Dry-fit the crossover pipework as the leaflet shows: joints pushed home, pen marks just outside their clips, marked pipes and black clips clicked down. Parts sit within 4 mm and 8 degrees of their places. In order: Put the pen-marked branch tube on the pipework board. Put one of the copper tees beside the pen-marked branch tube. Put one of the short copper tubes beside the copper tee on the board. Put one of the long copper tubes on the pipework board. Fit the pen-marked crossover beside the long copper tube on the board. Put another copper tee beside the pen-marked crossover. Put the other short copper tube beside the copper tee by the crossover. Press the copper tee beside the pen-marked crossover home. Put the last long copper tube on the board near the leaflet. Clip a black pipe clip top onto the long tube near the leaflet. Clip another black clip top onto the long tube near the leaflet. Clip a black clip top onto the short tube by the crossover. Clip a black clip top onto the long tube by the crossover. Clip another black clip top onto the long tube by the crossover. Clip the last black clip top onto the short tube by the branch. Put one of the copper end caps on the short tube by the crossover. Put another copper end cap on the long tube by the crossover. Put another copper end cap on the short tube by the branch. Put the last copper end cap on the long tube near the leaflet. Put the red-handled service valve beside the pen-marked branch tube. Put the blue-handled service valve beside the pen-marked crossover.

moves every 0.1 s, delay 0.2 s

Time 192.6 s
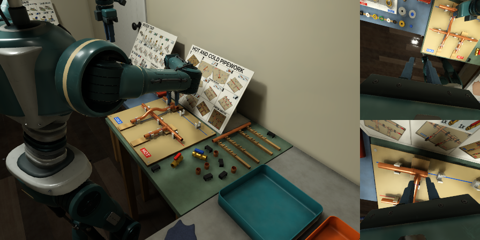C535 R492656508500600501586500448030e506588435 L425582516500600500558500418030e351522507

R497501500499517500500
R497501500500516500500
R497502500500513500500
R498504501500510500500
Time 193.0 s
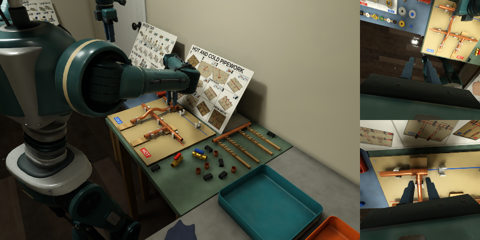C535 R490656508500600500569500427030e505588436 L425582516500600500558500418030e351522507

R499505501500507500500
R500504500500504500500
R500503500
R500503500
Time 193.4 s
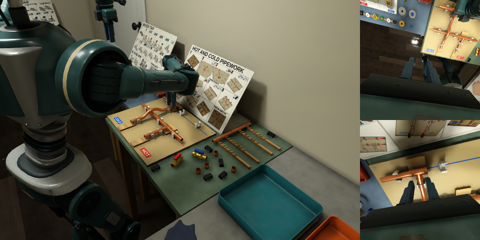C535 R489658509500600500558500418030e504590436 L425582516500600500558500418030e351522507

hold
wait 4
R500501500
R500502500
R500503500
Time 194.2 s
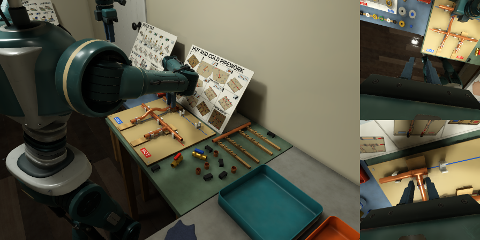C535 R489659509500600500558500418030e504590436 L425582516500600500558500418030e351522507

R500504500
R500505500
R500506501
R500506501
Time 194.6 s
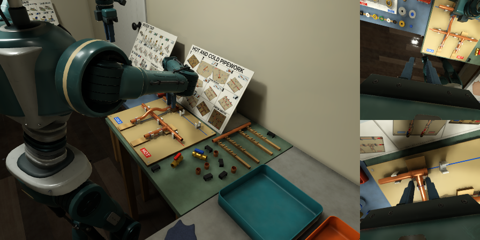C535 R490660509500600500558500418030e503591436 L425582516500600500558500418030e351522507

R500505500
R500504500
hold
R500501500
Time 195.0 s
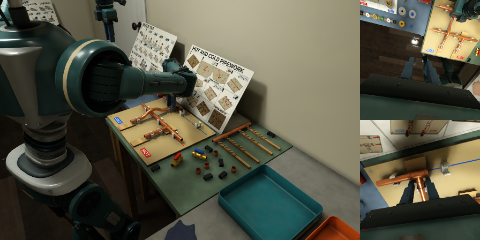C535 R490662509500600500558500418030e502592436 L425582516500600500558500418030e351522507

R500500500500500500470
hold
hold
hold
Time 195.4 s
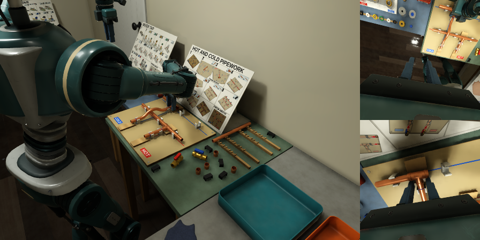C535 R490663509500600500558500418029e502592436 L425582516500600500558500418030e351522507

hold
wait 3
R499500499
R498500499
R498500499
